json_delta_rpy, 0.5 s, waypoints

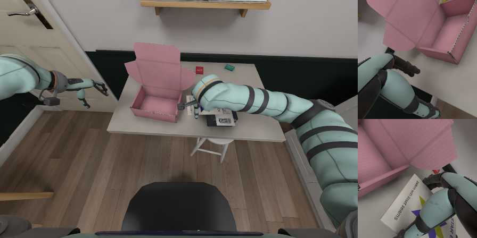R 485 -65 873, -1 -1 -100, 100 3 -1, 81, tips 13 -17 100, 17 96 100, 3 90 105. L 490 328 909, -1 0 -100, -82 58 1, 70, tips 13 3 104, 17 -78 107, 3 -82 105. Base. Head 0 47. Camera 180 1 1277, 51 0 -86, 0 -100 0

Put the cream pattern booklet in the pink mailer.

{"right": {"position": {"x": 40.1, "y": 112.2, "z": -7.8}, "rotation": {"roll": 0.3, "pitch": -0.5, "yaw": -9.5}, "thumb": {"thumb_x": -0.3, "thumb_y": 3.6, "thumb_z": 1.4}, "index": {"index_x": 0.0, "index_y": -2.0, "index_z": 1.0}, "middle": {"middle_x": 0.2, "middle_y": -3.0, "middle_z": 0.5}}, "left": {"position": {"x": -0.1, "y": 0.1, "z": 0.1}, "rotation": {"roll": 0.0, "pitch": -0.1, "yaw": 0.0}, "grip": 0.86, "thumb": {"thumb_x": 0.1, "thumb_y": -0.1, "thumb_z": 0.0}, "index": {"index_x": 0.7, "index_y": -3.7, "index_z": -1.9}, "middle": {"middle_x": 0.0, "middle_y": -0.1, "middle_z": -0.1}}, "base": {"forward": -0.3, "left": 0.0, "turn_left": 0.0}, "head": {"pan": 0.1, "tilt": 0.0}}
